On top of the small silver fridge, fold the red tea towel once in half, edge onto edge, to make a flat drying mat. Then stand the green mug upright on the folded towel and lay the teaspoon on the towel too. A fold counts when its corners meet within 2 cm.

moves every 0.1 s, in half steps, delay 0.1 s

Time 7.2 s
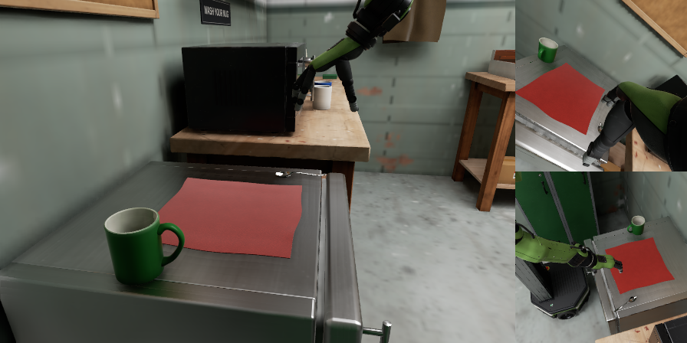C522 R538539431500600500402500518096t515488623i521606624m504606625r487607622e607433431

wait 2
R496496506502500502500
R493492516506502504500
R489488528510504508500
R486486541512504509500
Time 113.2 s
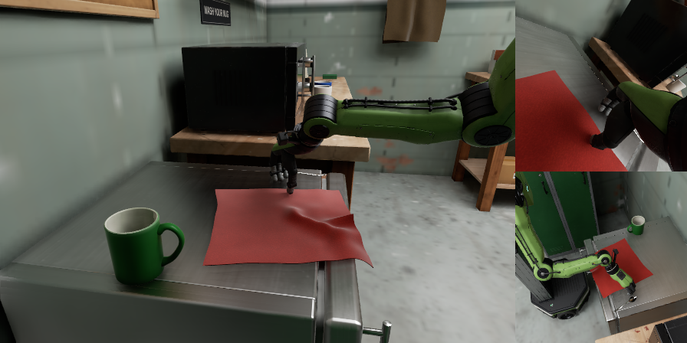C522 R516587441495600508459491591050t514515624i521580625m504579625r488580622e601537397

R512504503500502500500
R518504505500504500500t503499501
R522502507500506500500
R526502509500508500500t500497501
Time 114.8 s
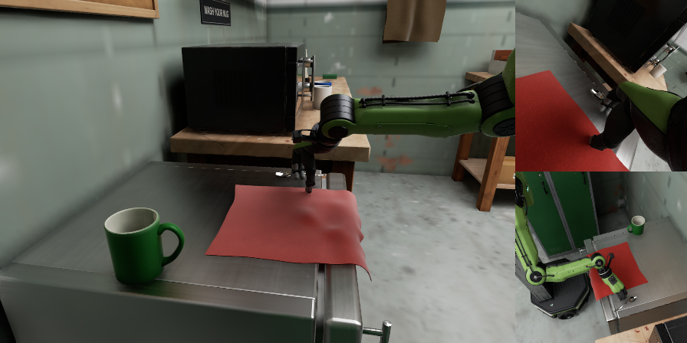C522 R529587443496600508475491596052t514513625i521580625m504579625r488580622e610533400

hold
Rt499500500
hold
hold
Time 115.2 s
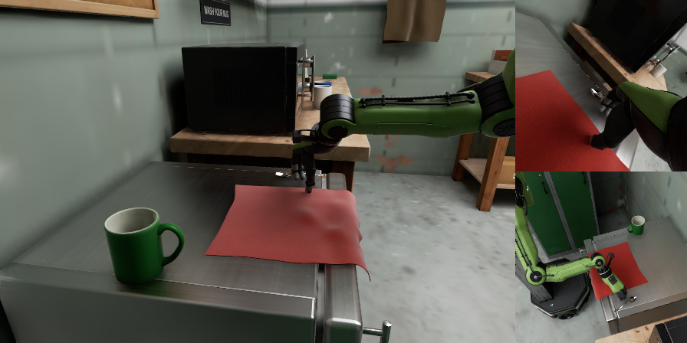C522 R529587442497600508475491596051t514514625i521580625m504579625r488580622e610533400

R504490502500502498500t499499500
R502478498502504498500t500499500
R496472490
R493476480500498500500t501501500
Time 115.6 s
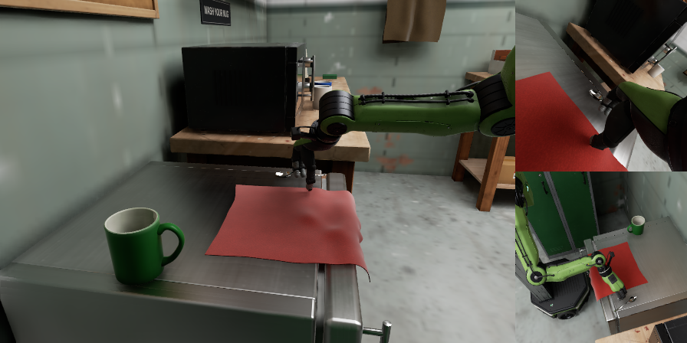C522 R529584442498600509477491597051t514513625i521580625m504579625r488580622e610533401

R489480472500490500500t501501500
R485484467500484500500
R482488459500478500500
R480492451500474500500
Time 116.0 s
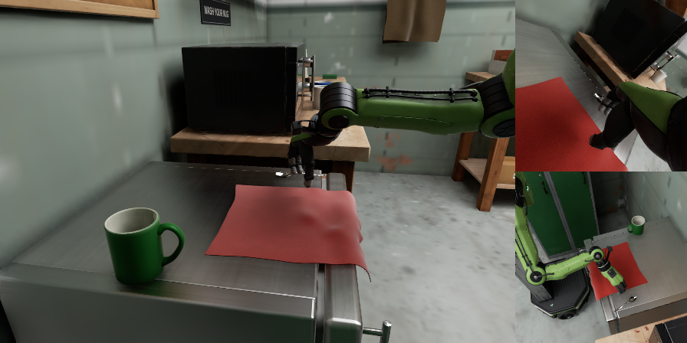C522 R526580436497600509469491595051t514514625i521580625m504579625r488580622e610534400

R478494445500472500500
R475494443500470500500
R473496443500470500500
R472500445500472500500
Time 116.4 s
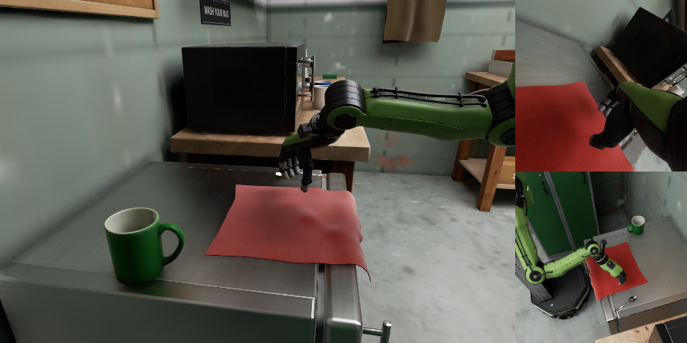C522 R521578425495600508449491586050t514514625i521580625m504579625r488580622e611536396

R474504447498474500500
R474506447500474500500
R474508447500474500500
R474510449500476500500
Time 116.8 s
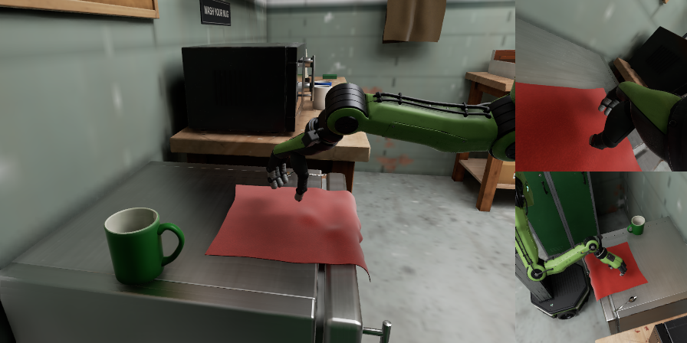C522 R516579414494600507433491574050t514514625i521580625m504579625r488580622e610541390

R478512453498480500500
R480512457498482500500
R484514465500484500500
R489516470500486500500
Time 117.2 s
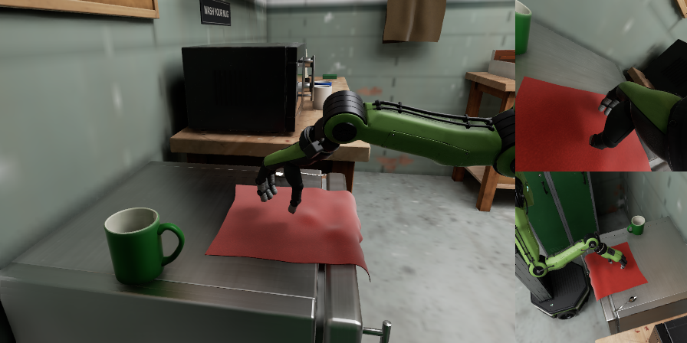C522 R511581404493600506423491563050t514514625i521580625m504579625r488580622e607545383

R491520476500488500500
R493522480500490500500
R495516488
hold
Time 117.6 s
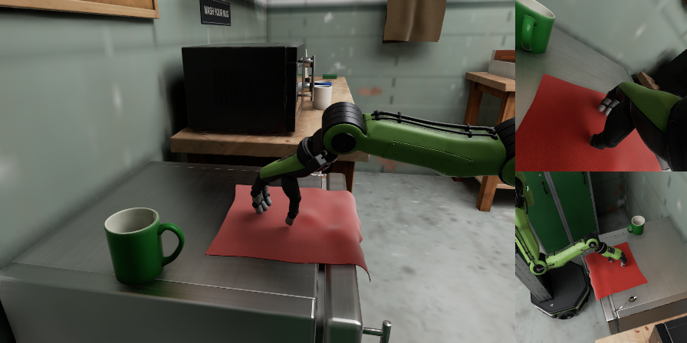C522 R509586400493600505418491557050t514514625i521580625m504579625r488580622e606547378

hold
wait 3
R500502498
R500504498
R500506500500500500500
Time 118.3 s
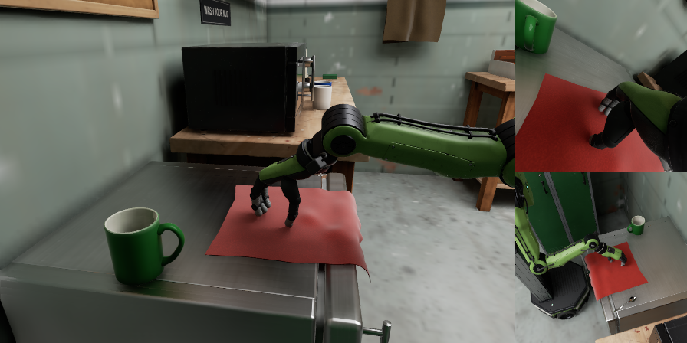C522 R509586399493600505418492557050t514514625i521580625m504579625r488580622e606547377

R500506500
R500506500
hold
Rt501500500
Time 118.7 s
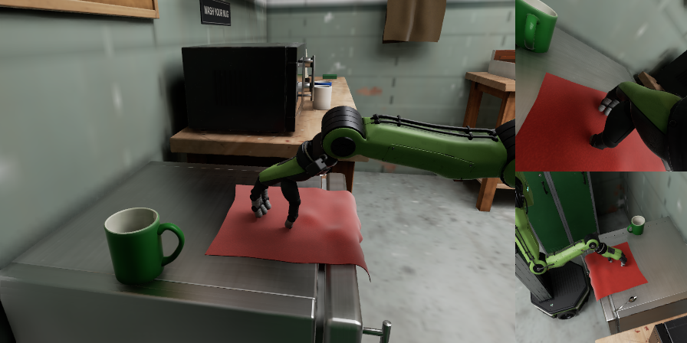C522 R509587399493600505418492557050t514515625i521580625m504579625r488580622e606547377

R500506502
Rt502499500
hold
Rt503499500
R496504504
R490504506t504499500
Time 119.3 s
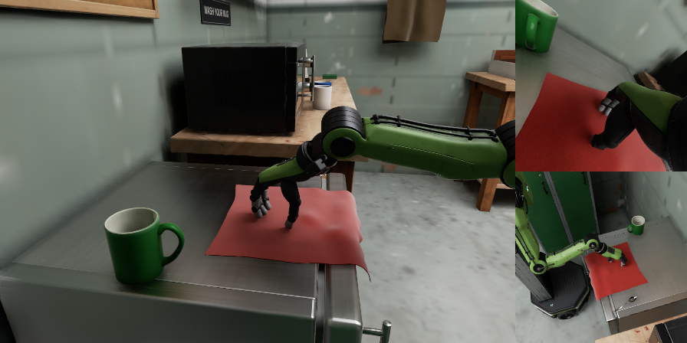C522 R509587399493600504418492557050t513514624i521580625m504579625r488580622e606548377

R486502509
R484502509
R482502509
R482502511
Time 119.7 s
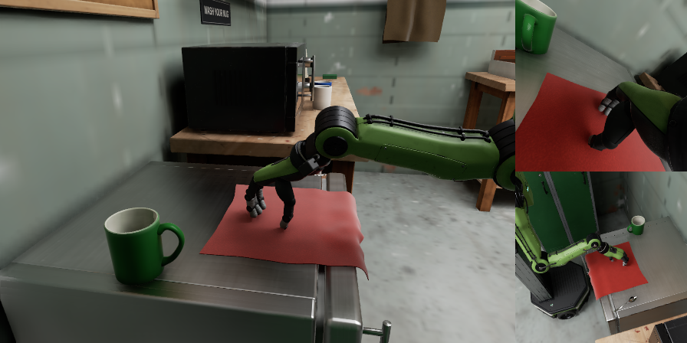C522 R506587400493600505418492557052t516512624i521580625m504579625r488580622e603548376

R486502511t501502500
R488502509
Rt500503501
hold
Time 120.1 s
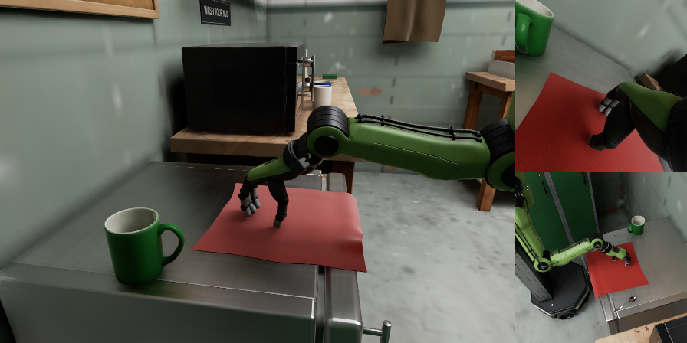C522 R503587401493600505418492557052t516513624i521580625m504579625r488580622e600548376

hold
Rt500503500
hold
Rt499503499
R504504506500502500500
R508504510500504500500
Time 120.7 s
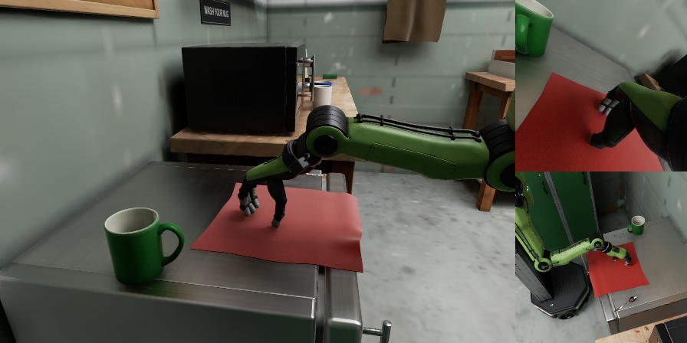C522 R503587401493600505418492557050t516515625i521580625m504579625r488580622e600548376

R511502512500504500500t499501500
R515502513500504502500
R515504515500504502500t498499500
R515504515500504500500
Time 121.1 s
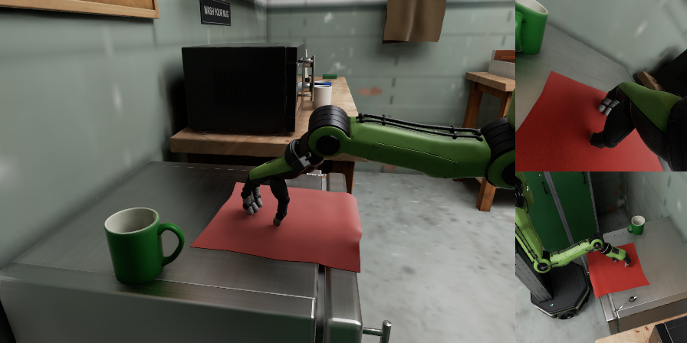C522 R505587402493600504420492559048t516517624i521580625m504579625r488580622e602547378

R515504513500504498500t498497500
R513504513500504500500t498497501
R508504510t498497501
Rt497497501
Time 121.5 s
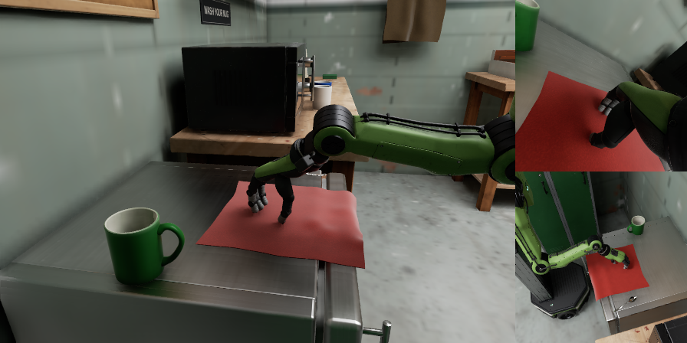C522 R507587405493600505422491562048t516516624i521580625m504579625r488580622e604546380

Rt497496500
hold
Rt498495500
R504498504e502490502
R504482504e502474502
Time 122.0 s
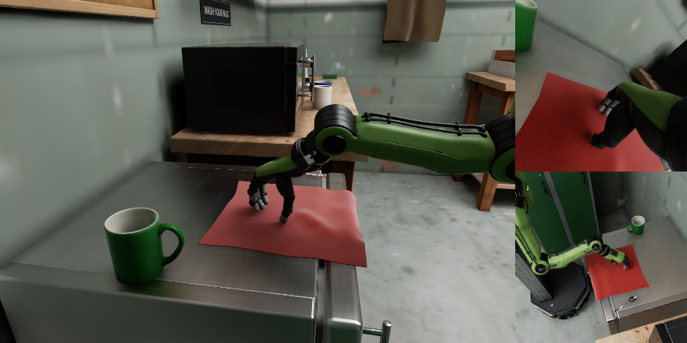C522 R508587405493600505422492562051t514514625i521580625m504579625r488580622e604546380

R502462504e502460502
R500450502t501501500e500454502
R500450500t501502500e500454502
R500456500e500456500
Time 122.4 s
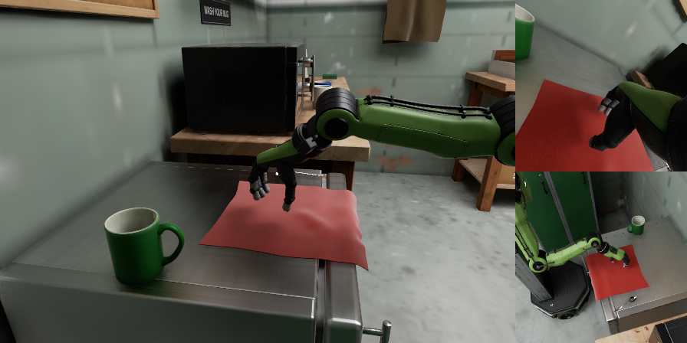C522 R508579405493600505422491562053t514512625i521580625m504579625r488580622e604539380

R500472502t501502500e500464498
hold
R500498500
hold
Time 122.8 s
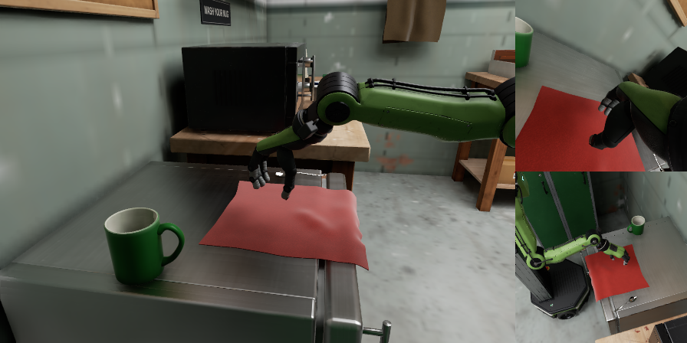C522 R508574405493600505422491562050t515514625i521580625m504579625r488580622e604532380

hold
hold
R508496494502494502500
R517494487504490506500
R523492483506486508500
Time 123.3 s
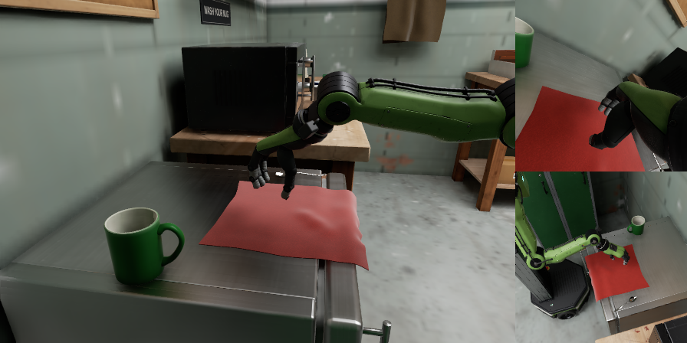C522 R508573405492600505421490561050t515514625i521580625m504579625r488580622e605532380

R523490483506484510500
R523492481506484510500
R523494479506484510500
R523494479507482512500
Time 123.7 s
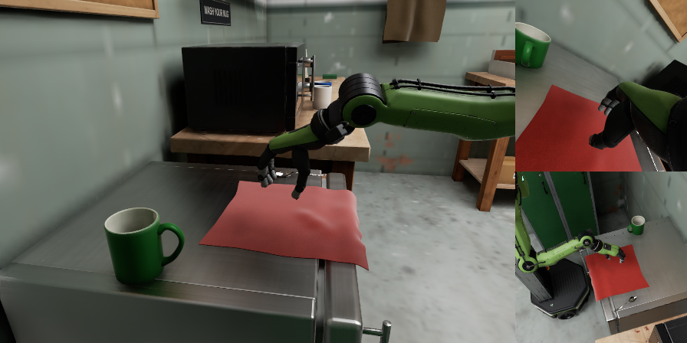C522 R514571401484598509415481550050t515514625i521580625m504579625r488580622e618530381

R525494481507482512500
R527496481505482512500
R529496481505480512500
R527496481505478514500
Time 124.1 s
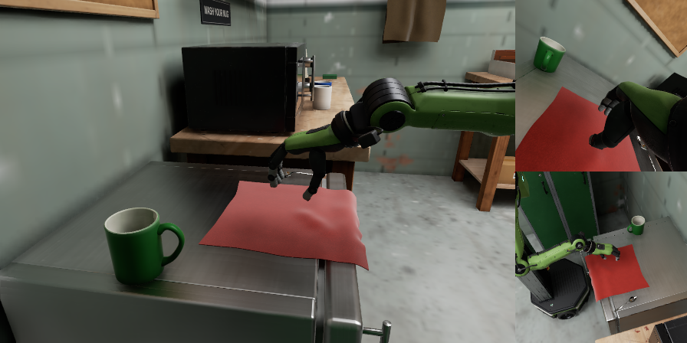C522 R518570398476596511412473539050t515514625i521580625m504579625r488580622e625527383

R527496483505478514500
R527498485503478514500
R527500485503478514500
R527502485503476512500
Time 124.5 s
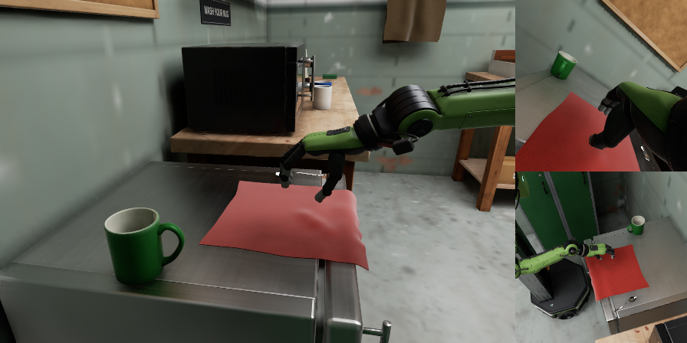C522 R523569394464593509410463523050t515514625i521580625m504579625r488580622e635521387

R527502485503476514500
R529502485501476514500
R529502485499476514500
R531504485499478514500
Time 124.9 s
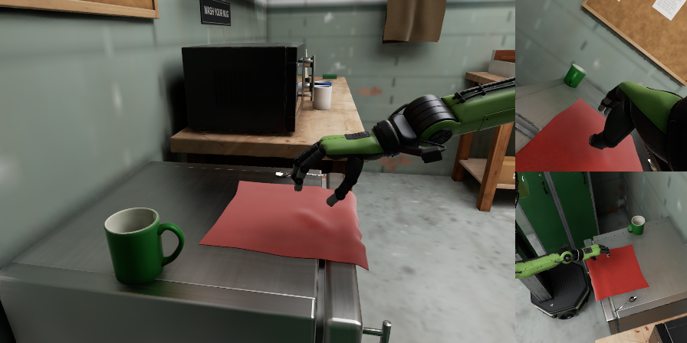C522 R529569390453588502412453505050t515514625i521580625m504579625r488580622e643513392

R533506485497478514500
R535506482497480516500
R535506482495484518500
R535506480495488520500
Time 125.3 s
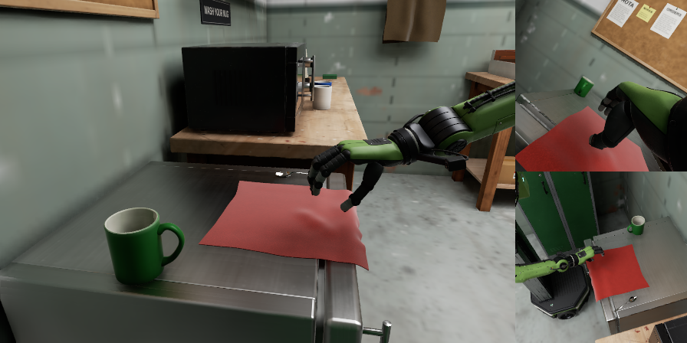C522 R535570387445583494417444494050t515514625i521580625m504579625r488580622e646510393

R539508480495490520500
R539510478495492520500
R535510480495496518500
R524506489496498510500
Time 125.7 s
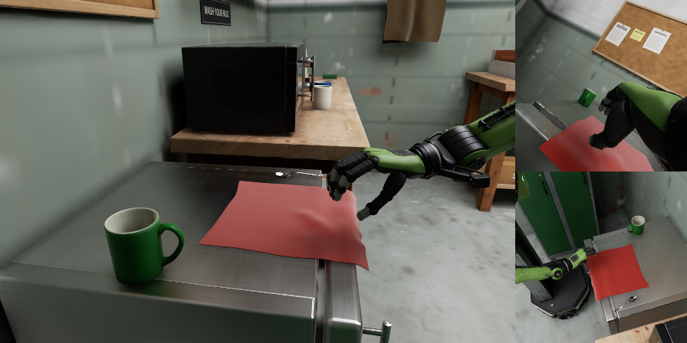C522 R543572382434574486427432490050t515514625i521580625m504579625r488580622e650510388

hold
hold
R498500500500500500500
R502500498500500502500
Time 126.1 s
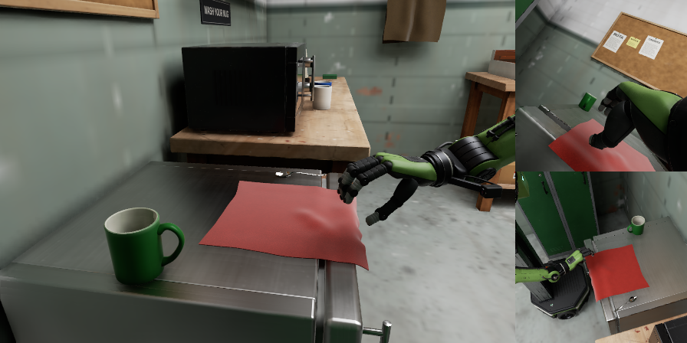C522 R546572381431570484430429490050t515514625i521580625m504579625r488580622e651511386

R514506493500500510500
R527514487499502516500
R531520483497506518500
R529522483497508518500
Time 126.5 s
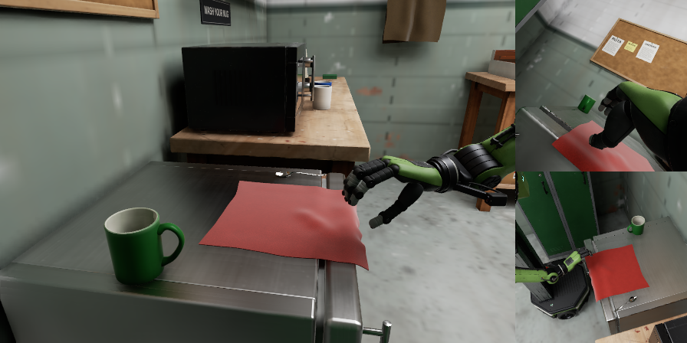C522 R548574379426565485435424491050t515514625i521580625m504579625r488580622e652513382

R525526485499508516500
R523530487499510514500
R519530487501510514500
R517530487501510512500
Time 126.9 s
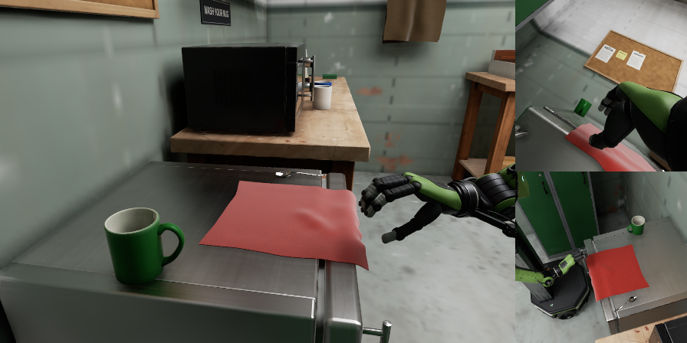C522 R554579376418556489445417496050t515514625i521580625m504579625r488580622e651518372

R516530489501508512500
R514526493500508510500
R508516496500504506500
hold
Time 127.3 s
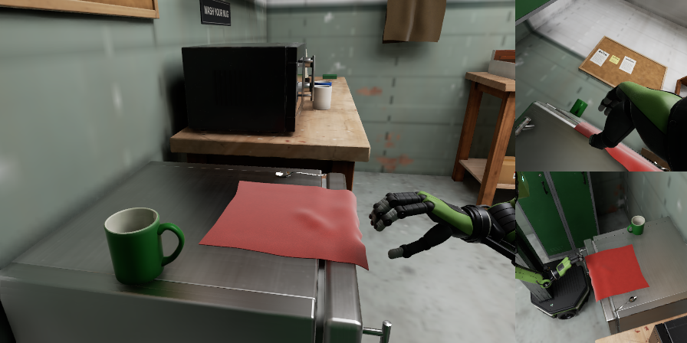C522 R557585374412548495452412499050t515514625i521580625m504579625r488580622e647524365

hold
hold
R494506496500502500500
R488512495500506502500
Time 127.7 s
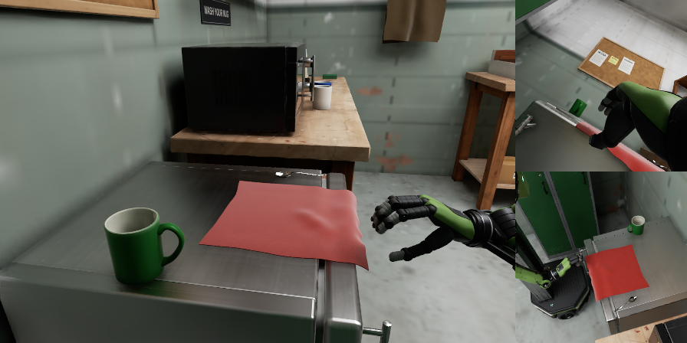C522 R557586374412547496453412500050t515514625i521580625m504579625r488580622e646525364

R482516495502506504500
R480518497502506504500
R476516497500506504500
R476512499500504502500
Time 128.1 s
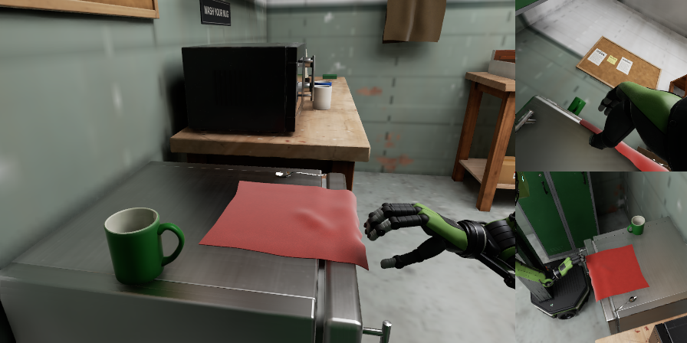C522 R553589373410544500456410501050t515514625i521580625m504579625r488580622e641528361

R474508501500504502500
R474504503
R476504503500502502500
R480502501
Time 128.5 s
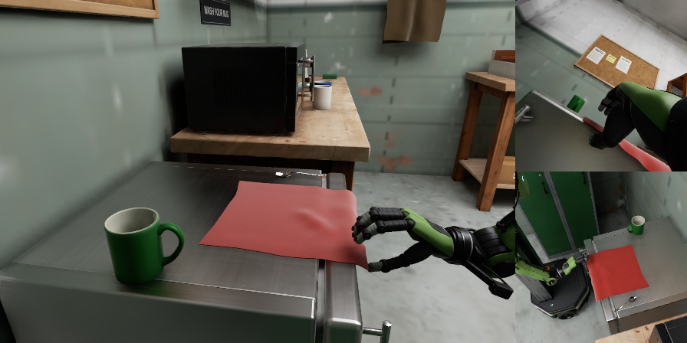C522 R548590374410543502457410502050t515514625i521580625m504579625r488580622e636531360

hold
R496500500
hold
hold
Rt500505500i500495500m500495500r500495500
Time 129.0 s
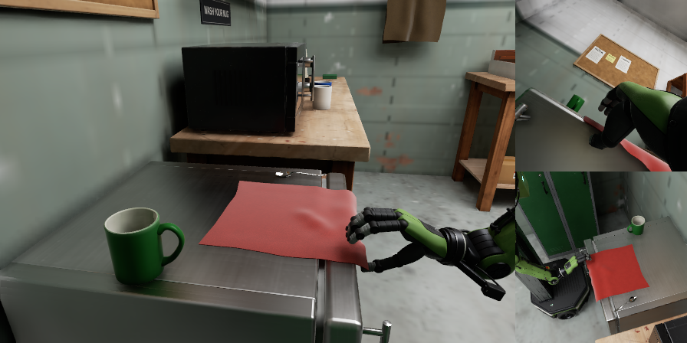C522 R546590374410542503458409502050t515514625i521580625m504579625r488580622e634532360

hold
Rt500505500i500495500m500495500r500495500
Rt500505500i500495500m500495500r500495500
Rt500505500i500495500m500495500r500494500
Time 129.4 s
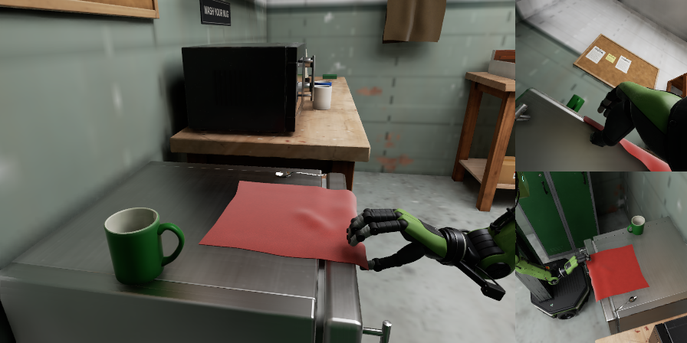C522 R546590374410543503458410502040t515519625i521574625m504574625r488575622e634532360

Rt500505500i500495500m500495500r500494500
Rt500505500i500495500m500495500r500494500
Rt500505500i500495500m500495500r500494500
Rt500505500i500495500m500495500r500494500
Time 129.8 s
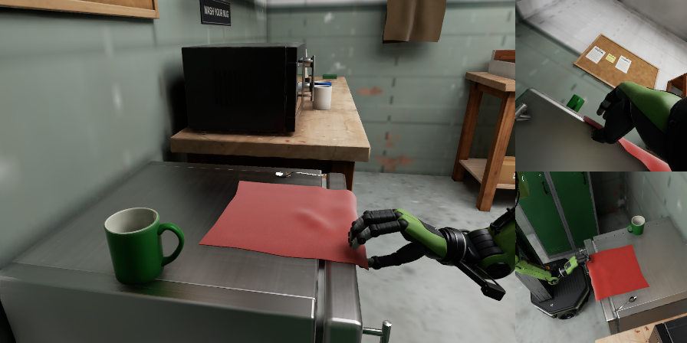C522 R546590374410543503457410502028t515525625i521568626m504567625r488567622e634532360

Rt500506500i500494500m500495500r500494500
Rt500506500i500494500m500495500r500494500
Rt500506500i500494500m500495500r500494500
Rt500506500i500494500m500495500r500494500
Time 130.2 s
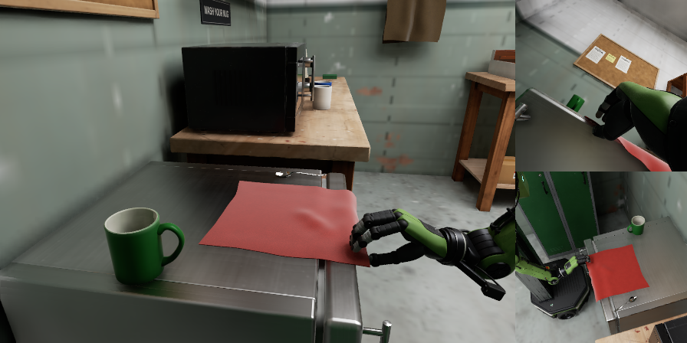C522 R546590374410543503457410502012t515533625i521560626m504560625r488558622e634532360

Rt500506500i500494500m500495500r500494500
Rt500506500i500494500m500495500r500494500
Rt500506500i500494500m500495500r500494499
Rt500507499i500493499m500495500r500494499
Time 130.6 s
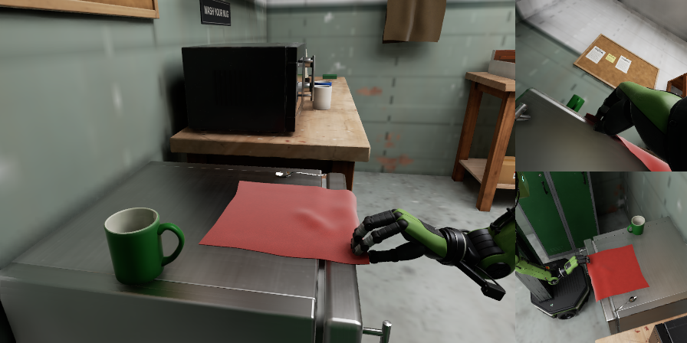C522 R546590374410543503457410502001t515538625i521555626m504555626r488552622e634532360

Rt500508499i500492498m500494500
R500500500500500500500t500505499i500495499m500494500r500497500
Rt500507498i500494498m500498499
Rt500513496i499491497m501496497
Rt501518494i499489496m501495496
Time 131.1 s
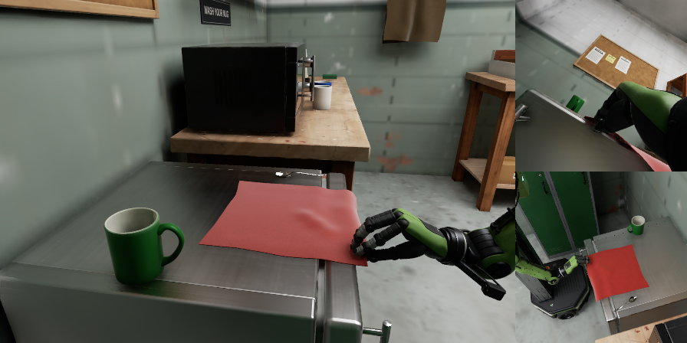C522 R546590374409542503458409502000t515537626i522552626m503552627r487549623e634532360

Rt501519494i498489496
hold
hold
hold
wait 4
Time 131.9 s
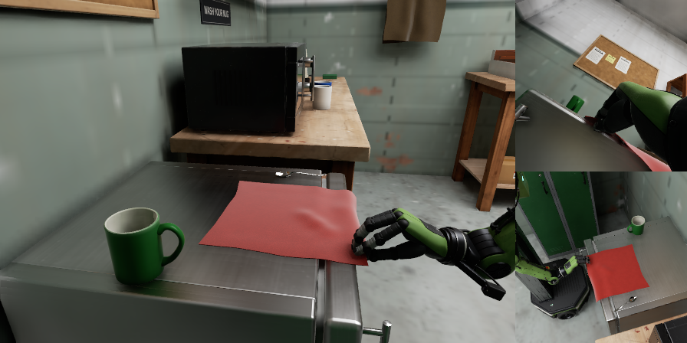C522 R546590374409542503458409502000t515538626i520553626m504552626r487549622e634532360

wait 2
R498490502500498496500
R498476504500494494500
R498466506498492494500t501516495i500489496m500495498
R498466506498492494500t501512496i500492497m500496498
R496466506498492492500
